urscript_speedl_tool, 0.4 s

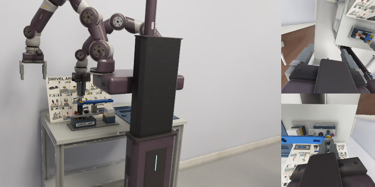R -323 344 1372, 0 100 1, -74 1 -67, 15. L -533 239 1229, 0 100 0, 86 1 51, 94. Base. Camera 551, 2 23 97, 100 -7 0

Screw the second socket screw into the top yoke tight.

speedl(in_tool([0.000, 0.000, 0.000, 0.00, 0.00, -1.27]), a=5) # right
rq_move(255) # right
speedl(in_tool([0.000, 0.000, 0.000, 0.00, 0.00, 0.00]), a=5) # left
rq_move(0) # left
set_base([0.000, 0.000, 0.000])
